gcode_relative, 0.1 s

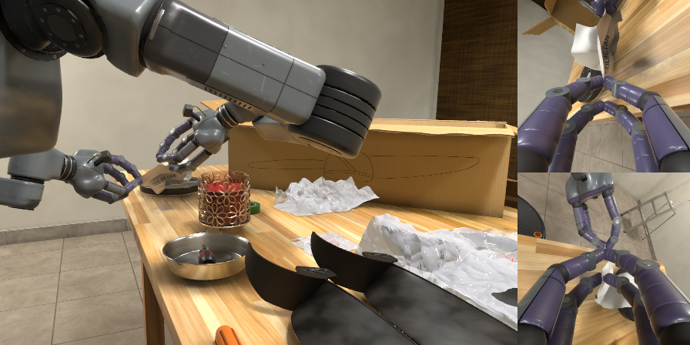R 512 -44 134, -10 82 -57, 61 50 61, 0, tips 22 -6 176, 22 7 178, -22 9 177, -22 -8 178. L 496 68 67, 92 -19 -34, -39 -46 -80, 0, tips 23 6 176, 22 -8 177, -22 -5 177, -22 7 177. Camera -379 -660 296, 91 38 -18, 39 -92 0

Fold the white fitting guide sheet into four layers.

T1 G91 G1 X0.2 Y-0.5 Z0.4 A0.0 B0.0 C0.0 S0.5
